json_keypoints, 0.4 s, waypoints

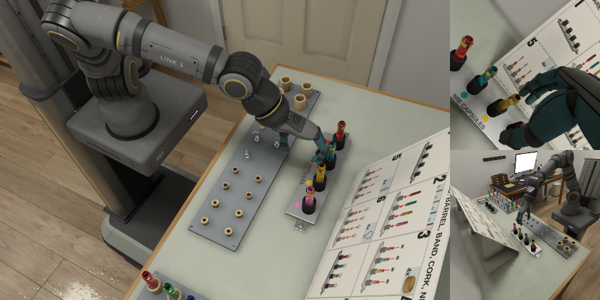R 545 20 976, 1 0 -100, 98 18 1, 49, tips 13 9 105, 20 72 105, 5 69 105. Base. Camera 731 -416 1636, -39 45 -80, 84 53 -12
{"arm": {"points": [544.6, 19.8, 1095.6, 511.5, 13.1, 975.4, 579.5, 25.9, 975.9], "thumb": [13.1, 8.6, 104.6], "index": [19.8, 71.7, 105.5], "middle": [5.3, 69.1, 105.2]}, "base": [0.0, 0.0, 0.000]}

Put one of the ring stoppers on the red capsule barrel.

{"arm": {"points": [468.3, 100.3, 1086.6, 450.8, 91.6, 966.5, 486.5, 110.1, 966.7], "thumb": [13.1, 25.0, 104.7], "index": [19.8, 58.1, 105.6], "middle": [5.3, 57.2, 105.4]}, "base": [0.5, 0.2, 0.000]}
